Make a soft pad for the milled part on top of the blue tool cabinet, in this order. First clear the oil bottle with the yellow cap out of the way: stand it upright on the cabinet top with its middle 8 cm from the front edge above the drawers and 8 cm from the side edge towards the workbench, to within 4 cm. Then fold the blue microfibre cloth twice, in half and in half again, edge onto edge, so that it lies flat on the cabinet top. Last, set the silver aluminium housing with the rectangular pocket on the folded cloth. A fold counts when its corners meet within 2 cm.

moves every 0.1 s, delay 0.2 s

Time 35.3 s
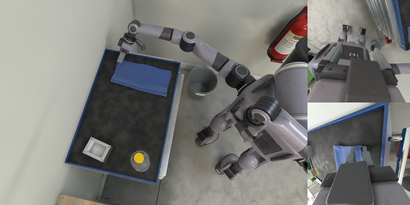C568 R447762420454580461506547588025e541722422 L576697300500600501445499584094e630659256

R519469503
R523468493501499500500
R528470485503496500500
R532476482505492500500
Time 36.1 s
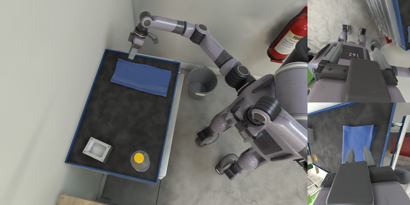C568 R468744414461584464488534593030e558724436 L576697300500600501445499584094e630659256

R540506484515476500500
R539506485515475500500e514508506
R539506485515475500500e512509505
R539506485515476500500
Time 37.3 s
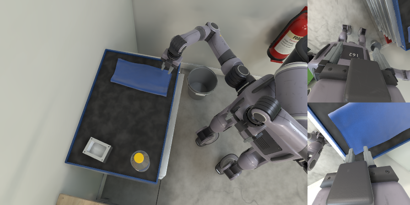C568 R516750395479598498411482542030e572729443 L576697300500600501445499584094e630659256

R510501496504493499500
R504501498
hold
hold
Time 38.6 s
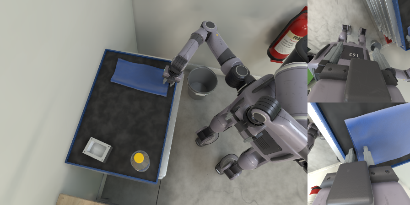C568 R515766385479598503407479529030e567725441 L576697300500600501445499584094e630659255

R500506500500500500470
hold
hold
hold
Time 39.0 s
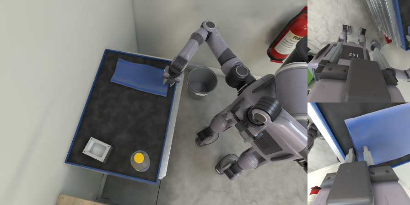C568 R515766385479598504407479529030e567725441 L576697300500600501445499584094e630659255

hold
hold
hold
hold
R500492501500500495500
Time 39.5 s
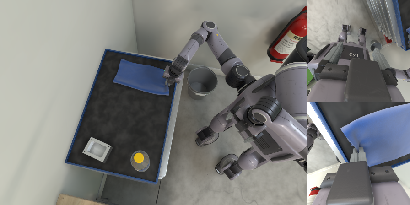C568 R515766384478598503407478529006e568725441 L576697300500600501445499584094e630659255

R502479500500500491500
R504470499499500491500
R508467498500500493500
R516468496500500495500
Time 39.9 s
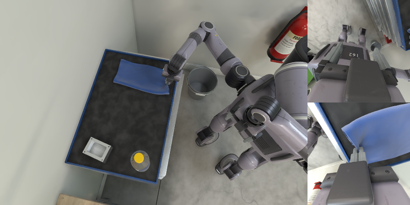C568 R516759384488599503405487530005e564724439 L576697300500600501445499584094e630659256

R522470493
R526478492
R525487493501500500500
R515495496
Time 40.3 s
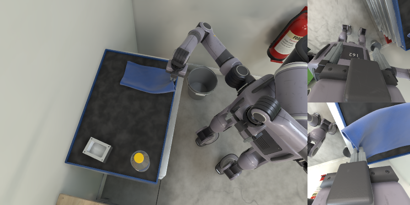C568 R524746382491600502405491530005e560723437 L576697300500600501445499584094e630659256

R505499498
hold
hold
hold
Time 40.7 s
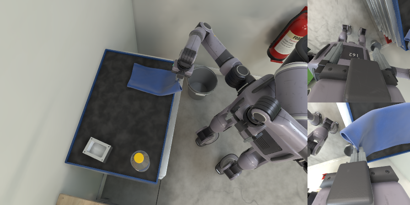C568 R528745380491600503405491530005e560723437 L576697300500600501445499584094e630659256

hold
hold
R492493503501500503500
R484486505501500506500
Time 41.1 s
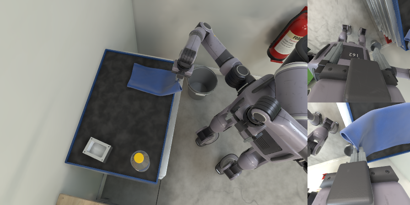C568 R528745380491600503405491530005e560723437 L576697300500600501445499584094e630659255

R480484506502500506500
R481487506
R482489505
R483490505500500500500
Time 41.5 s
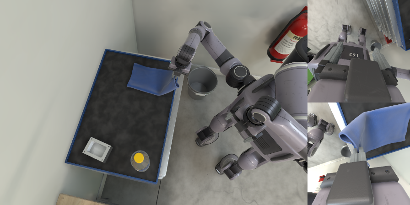C568 R521740383485599505406484530005e559719436 L576697300500600501445499584094e630659255

R484491504
R483491504500500499500
R482492505499500498500e499484497
R480493506499500497500e505472498
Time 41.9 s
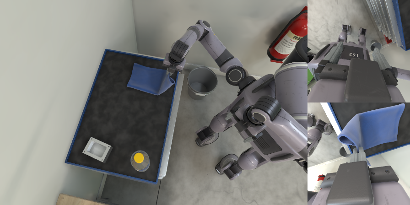C568 R514736385486599505406486530005e557716435 L576697300500600501445499584094e630659255

R479492505499499497500e507464496
R478493505499499497500e505465493
R471496507498500495500e502462487
R462500510496500492500e492463478
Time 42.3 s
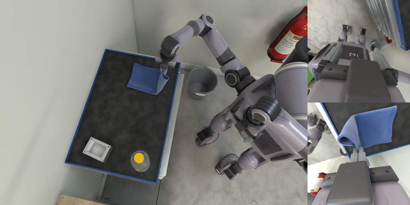C568 R505733388491600504405491529005e559703433 L576697300500600501445499584094e630659256

R456505512496500491500
R456511512496500491500
R458519512497500491500
R460525511497500491500
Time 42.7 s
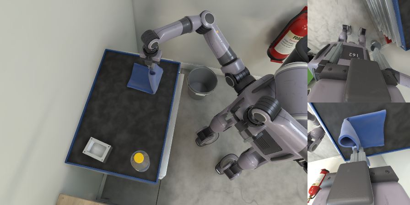C568 R488735393504600499405504530005e552691422 L576697300500600501445499584094e630659256

R465531510497501492500
R470536509498501494500
R478536508499500497500
R484532506499500499500
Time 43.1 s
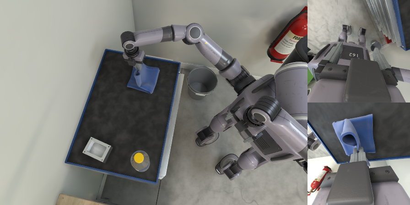C568 R473747397515599495406516530005e537695406 L576697300500600501445499584094e630659256

R490528504
R493524503
R496517502500500499500
hold
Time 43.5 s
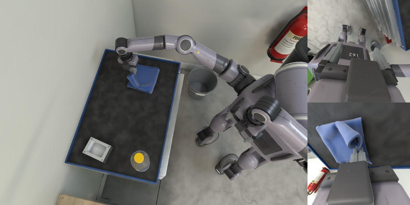C568 R468759399516599495406517529005e531703401 L576697300500600501445499584094e630659255

hold
hold
hold
R500501500500500500525
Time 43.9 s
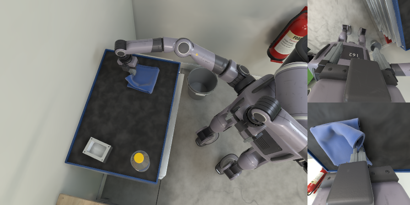C568 R468761399517598495406517529005e531704400 L576697300500600501445499584094e630659255

hold
R501500500
hold
hold
R500500500
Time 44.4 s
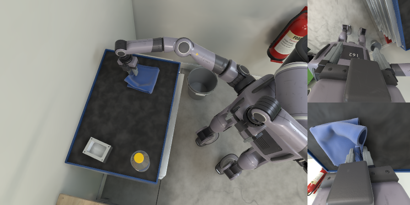C568 R468761399516599495406517529030e531704400 L576697300500600501445499584094e630659255

hold
hold
hold
hold
R500500500500500500470
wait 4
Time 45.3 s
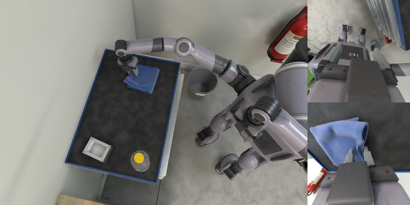C568 R468761399517598495406517529030e531704400 L576697300500600501445499584094e630659255

hold
hold
hold
R504487499
R508473498
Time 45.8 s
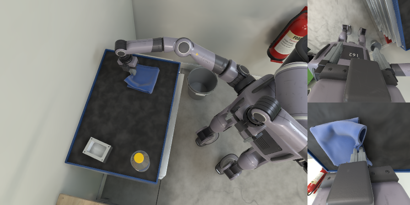C568 R468761399517598495406517529005e531704400 L576697300500600501445499584094e630659255

R514464496501500502500
R520464495502500504500
R527465493502500506500
R534468491502500507500
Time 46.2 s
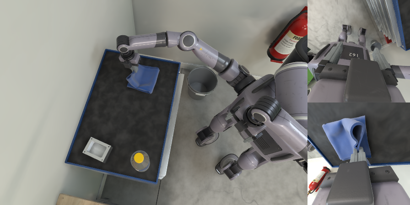C568 R473748398514599496406514530005e537696407 L576697300500600501445499584094e630659255

R539476490503500507500
R543485490503500506500
R545496491502500505500
R545505491502500505500
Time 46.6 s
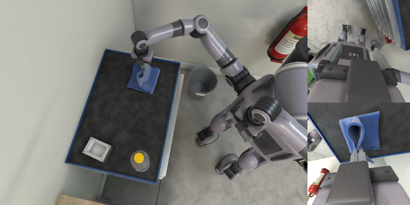C568 R489738393503600499405503530005e551694423 L576697300500600501445499584094e630659255

R539509492502500503500e514532523
R531508493501500502500e512521515
R519505496e509508508
R508502499
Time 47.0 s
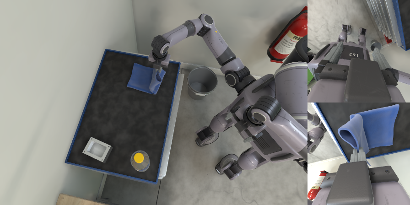C568 R505740389497600501405497530005e559706434 L576697301500600501445499584094e630659255

hold
hold
R500500500501500501500
hold
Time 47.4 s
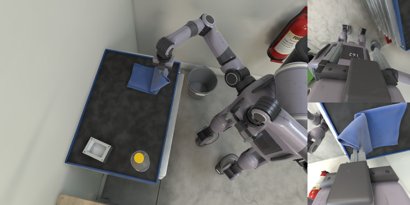C568 R507740389498600501405497530005e559706434 L576697300500600501445499584094e630659256

hold
hold
R501499500
R507493498500500501500e507492502
R513487496500500502500e514480502
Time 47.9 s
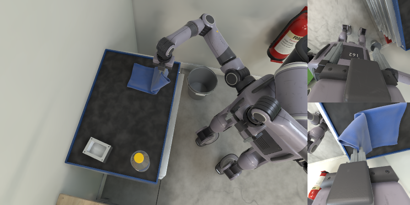C568 R507740389497600502405497530005e560706435 L576697300500600501445499584094e630659256

R520488494e519476502
R523495493501500502500e520481503
R522501494e517490504
R518502495500500501500
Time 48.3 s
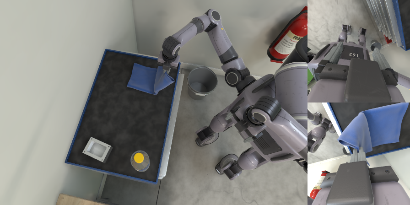C568 R515736386494600502405494530005e567698435 L576697300500600501445499584094e630659255

R510501497
R503500499
hold
hold
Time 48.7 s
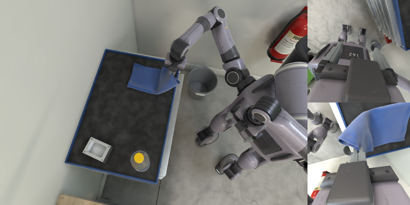C568 R519737385494600502405493529005e570697436 L576697300500600501445499584094e630659256

hold
hold
hold
R508509497500500501500
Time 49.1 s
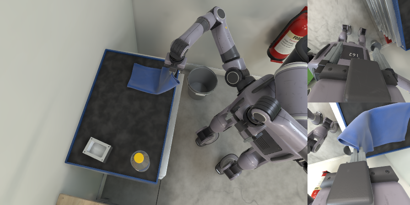C568 R519737385494600502405493529005e570697436 L576697300500600501445499584094e630659256

R517517495501501502500
R519518495
R516514496500500501500
R509509497
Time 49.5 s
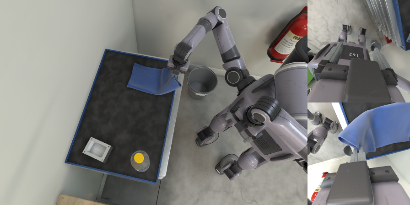C568 R525742383492600503405491530005e573698438 L576697300500600501445499584094e630659256

hold
R500500500
hold
hold
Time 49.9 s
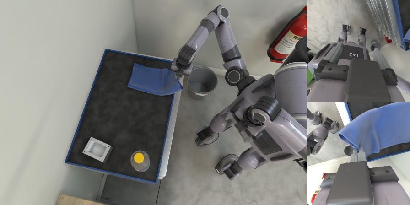C568 R527745382492600502405492530005e574698439 L576697300500600501445499584094e630659256

hold
hold
R491487503501500502500
R481474506501500503500
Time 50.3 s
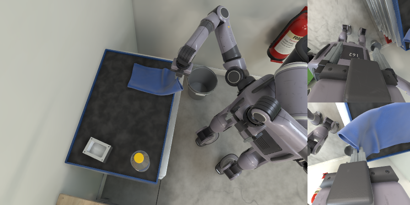C568 R527744382492600502405492530005e574698439 L576697300500600501445499584094e630659256

R469472509500500500500e485494492
R460478511499500496500e482484485
R454487513498500493500e477483481
R452494513497500493500e473487479
